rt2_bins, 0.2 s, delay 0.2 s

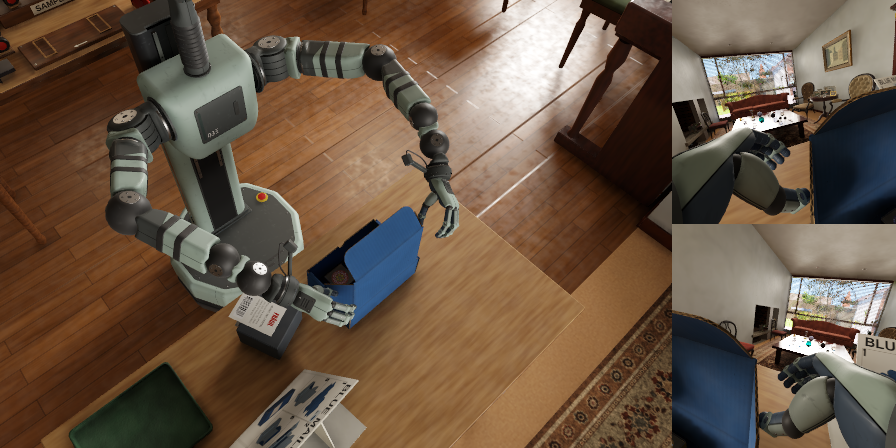R 720 -98 969, 18 70 -69, 97 -1 25, 44, tips 12 11 105, 18 68 105, 4 68 105, -10 68 102. L 715 182 969, 20 -69 -69, -97 -3 -25, 44, tips 12 -11 104, 17 -67 105, 3 -68 105, -10 -69 102. Base. Camera 1063 -432 2017, -40 36 -84, 66 75 1

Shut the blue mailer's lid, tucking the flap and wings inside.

0 125 133 128 125 128 142 116 128 128 128 128 128 128 128 128 128 128 128 128 126 123 128 130 128 113 117 128 128 128 128 128 128 128 128 128 128 128 128 128 128 128
